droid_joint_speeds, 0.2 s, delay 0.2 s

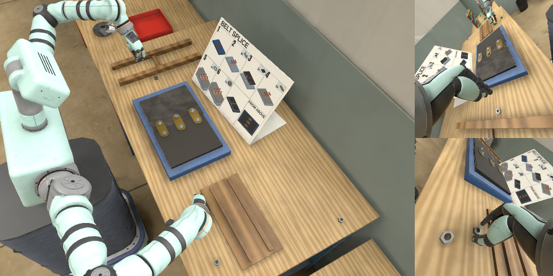R joints 72 111 -77 117 142 -43 -41, 434 -359 868, 0 0 -100, 57 82 0, 16, tips 12 19 105, 12 60 106, 5 36 62. L joints 71 95 -40 112 144 -79 -6, 470 270 1004, -1 1 -100, -42 91 1, 0, tips 11 -41 102, 17 -35 103, 3 -39 104. Torso joints 158. Base. Camera 290 -717 1887, 25 50 -83, 90 -44 0

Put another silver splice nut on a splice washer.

[-0.02, -0.01, -0.02, 0.00, -0.01, 0.04, -0.04, 0.80, 0.000, 0.000, 0.000, 0.000, 0.000, 0.000, 0.000, 0.000, 0.000, 0.00, 0.00, 0.00, 0.00, 0.00, 0.00, 0.00, 1.00, 0.000, 0.000, 0.000, 0.000, 0.000, 0.000, 0.000, 0.000, 0.000, 0.000, 0.000, 0.000, 0.00]
